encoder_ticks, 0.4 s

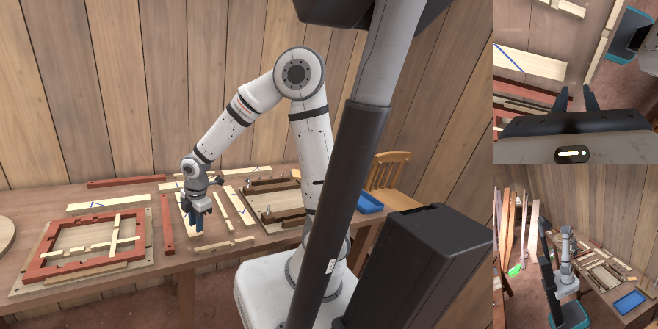R joints -49 15 129 0 36 115, 316 296 98, 0 0 -100, -92 -40 0, 28. Torso joints 500. Base. Camera -291 395 626, 83 -35 -43, -35 -93 9
1489,2218,3511,2048,2461,3360,28,500,0,0,2048

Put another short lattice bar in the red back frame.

1550,2132,3661,2040,2403,3554,28,500,0,0,2048
